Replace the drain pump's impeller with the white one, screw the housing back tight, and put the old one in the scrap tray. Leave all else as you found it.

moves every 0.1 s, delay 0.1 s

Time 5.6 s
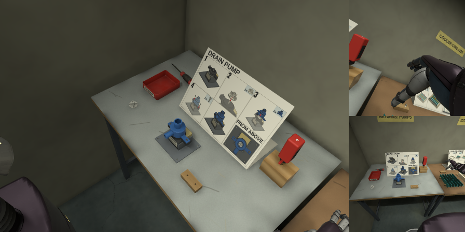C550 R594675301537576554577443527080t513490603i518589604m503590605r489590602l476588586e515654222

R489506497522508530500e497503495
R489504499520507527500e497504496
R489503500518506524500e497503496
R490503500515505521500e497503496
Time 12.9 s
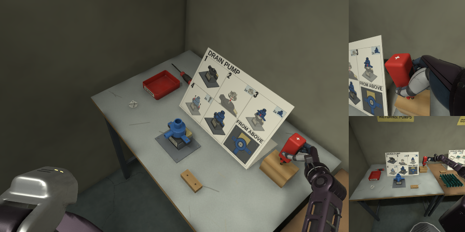C550 R595682364450557565580500561040t514514605i518566605m503567605r490568602l476583588e561662266

Rt502517499i500492500m500495500
Rt503524496i500490499m500492499
Rt503529493m500490498
Rt502529493m500487497
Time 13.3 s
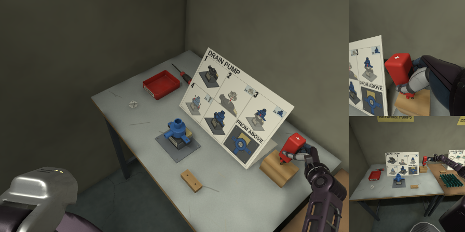C550 R595682364450557565580500561036t516516606i518566606m503565606r490566602l476584588e561662266

Rt501530493m500485495r500498500
Rt500530492m500483494
hold
hold
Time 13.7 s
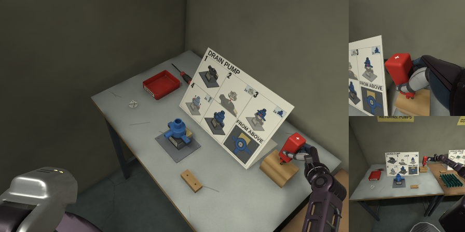C550 R595682364450557565580500561036t515516607i518566606m502564606r490565602l476584588e561662266

R499492500
R499483500e504489499
R499468500
R499452499
R498446498
